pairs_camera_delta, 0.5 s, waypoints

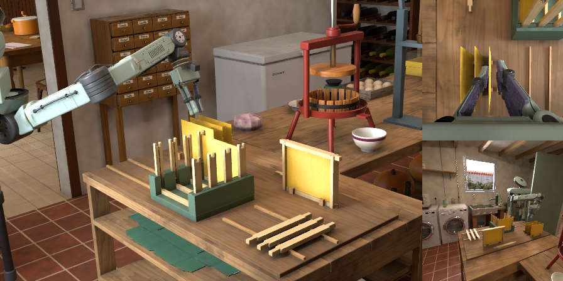R -49 -112 2106, 33 94 -3, -78 25 -57, 16. Base. Camera 1583, -5 -95 -31

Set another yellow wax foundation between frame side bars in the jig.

position x=+3 y=+66 z=+43 rotation rx=+0.4 ry=-0.2 rz=+0.5
